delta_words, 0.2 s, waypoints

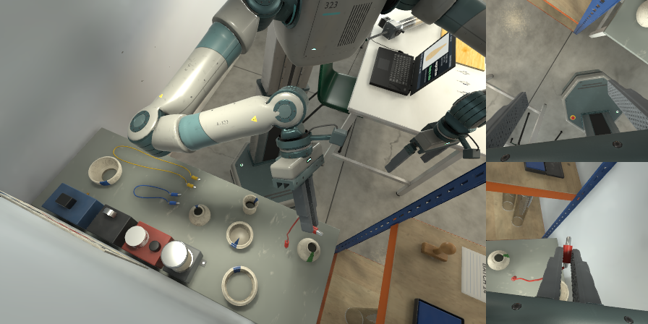R 165 541 154, 26 72 -64, -65 -36 -67, 14. L 563 698 400, 0 100 0, -96 0 -28, 128. Base. Camera 1034, 3 87 49, 100 -4 0

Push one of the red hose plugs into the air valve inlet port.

R right 0 tipaway 0 close 13 L right 1 tipaway 0 B500501501
